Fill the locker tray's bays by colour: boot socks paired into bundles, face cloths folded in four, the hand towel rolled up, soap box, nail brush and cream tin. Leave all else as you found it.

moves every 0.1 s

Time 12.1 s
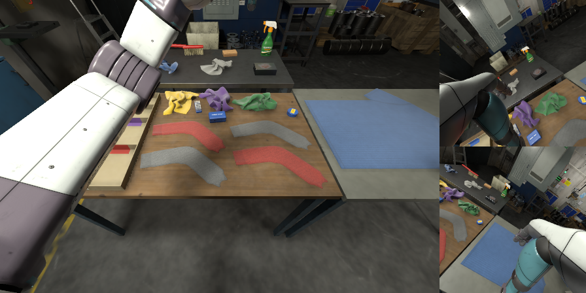C550 R668535325500600500501500600119t521487652i530630654m506630655e622442206 L520523406500600500499500400119t521513652i530370654m506370654e449547336 E500550

R501503501502500501500
R502505501502500502500
R503508502503500502500
R504510503504500502500
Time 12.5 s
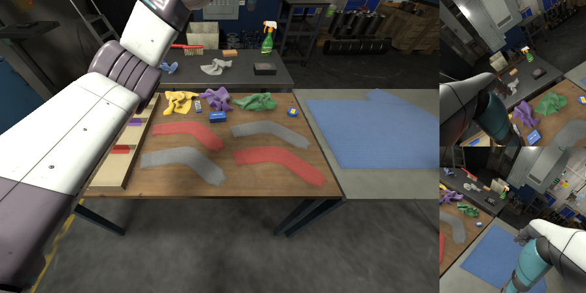C550 R668538326498600504501496600119t521487652i530630654m506630655e625444204 L520523406500600500499500400119t521513652i530370654m506370654e449547336 E500550

R503512503505500503500e514512493
R504513504506501503500e515514492
R504515504507501504500e518517491
R503517506508501504500e521521490
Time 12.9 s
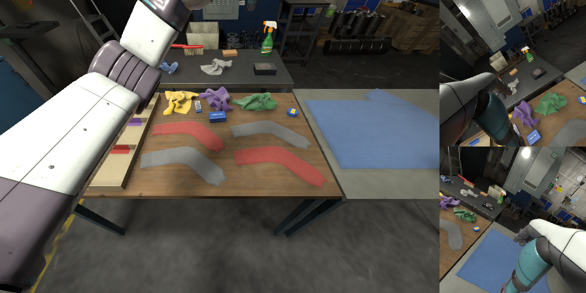C550 R670543328493599512502488599119t521487652i530630654m506630655e631450201 L520523406500600500499500400119t521513652i530370654m506370654e449547336 E500550

R502519507508501504500e523524489
R502522508508501504500e524527490
R502523510509502505500e525530491
R500524512510502506500e526533492
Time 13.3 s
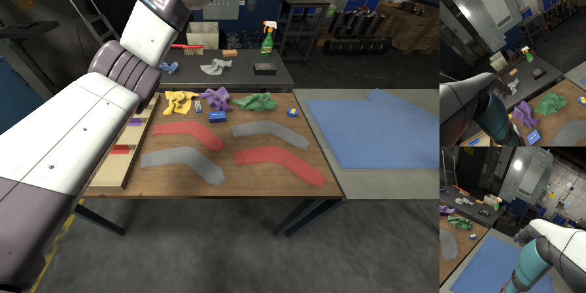C550 R670551332487596524505476597119t521486652i530630654m506630655e641460197 L520523406500600500499500400119t521513652i530370654m506370654e449547336 E500550

R499526513509503506500
R498527515509504506500
R497529517509505506500
R495530519509505506500e527544498
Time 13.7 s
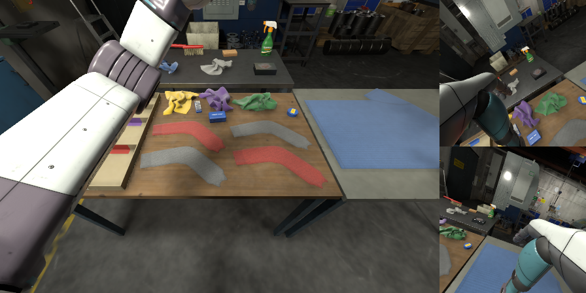C550 R669562339481591537513465593119t521486652i530630654m506630655e652476195 L520523406500600500499500400119t521513652i530370654m506370654e449547336 E500550

R494531520508506507500
R492532522506507507500
R487534523505507508500
R483535525505506507500
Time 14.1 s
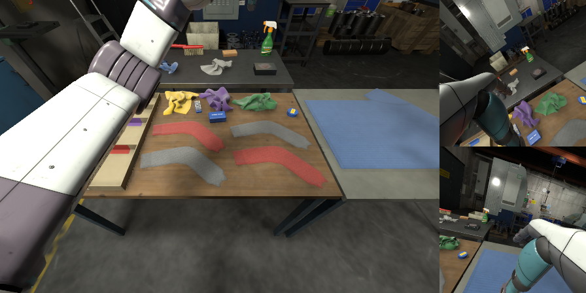C550 R665575349475585546525460588119t521486652i530630654m506630655e661494197 L520523406500600500499500400119t521513652i530370654m506370654e449547336 E500550

R480536526504506507500
R477535527502506507500
R473535528500506506500e514546521
R469535528499505506500e512548523
